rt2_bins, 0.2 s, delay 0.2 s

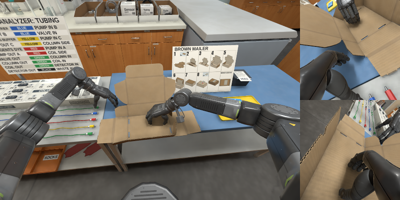R 446 -62 817, 0 1 -100, 11 99 1, 60, tips 17 7 124, 21 82 125, 4 82 125, -12 83 122, -27 86 109. L 555 232 845, -11 6 -99, -8 99 6, 96, tips 15 12 123, 21 -106 124, 4 -106 125, -12 -107 122, -28 -103 103. Base. Head -3 46. Camera 85 -3 1398, 67 -3 -74, -5 -100 0

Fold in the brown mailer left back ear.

0 128 128 128 128 128 128 137 127 127 129 128 129 129 128 128 128 128 128 128 128 128 128 117 129 130 120 120 130 0 128 128 128 128 128 128 128 128 128 128 128 128 128 128 128 128 128 128 128 128
